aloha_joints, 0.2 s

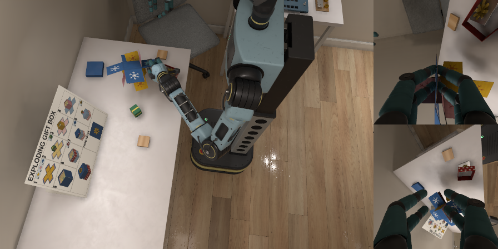R joints 120 81 -121 127 89 -60 -110, 448 -249 1123, 35 28 -89, -87 44 -20, 30, tips 18 -23 131, 19 23 131, -19 24 131, -19 -23 131. L joints 7 26 -41 116 31 -40 -21, 451 -36 1012, 53 -71 -45, -8 49 -87, 0, tips 18 6 130, 19 -4 130, -19 -5 130, -19 6 130. Torso joints 834. Base. Camera 220 677 2118, 3 -37 -93, -99 -13 2
[0.118, 0.454, -0.722, 2.032, 0.550, -0.694, -0.368, 0.00, 0.018, 0.006, 0.130, 0.019, -0.004, 0.130, -0.019, -0.005, 0.130, -0.019, 0.006, 0.130, 2.091, 1.422, -2.119, 2.224, 1.555, -1.039, -1.919, 0.27, 0.018, -0.023, 0.131, 0.019, 0.023, 0.131, -0.019, 0.024, 0.131, -0.019, -0.023, 0.131, 0.834, 0.000, 0.000, 0.000]

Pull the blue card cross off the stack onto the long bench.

[0.117, 0.454, -0.722, 2.032, 0.549, -0.694, -0.368, 0.00, 0.018, -0.014, 0.118, 0.020, 0.027, 0.107, -0.019, 0.023, 0.110, -0.018, -0.022, 0.111, 2.091, 1.422, -2.119, 2.225, 1.555, -1.039, -1.919, 0.27, 0.018, -0.023, 0.131, 0.019, 0.023, 0.131, -0.019, 0.023, 0.132, -0.019, -0.024, 0.130, 0.834, 0.000, 0.000, 0.000]
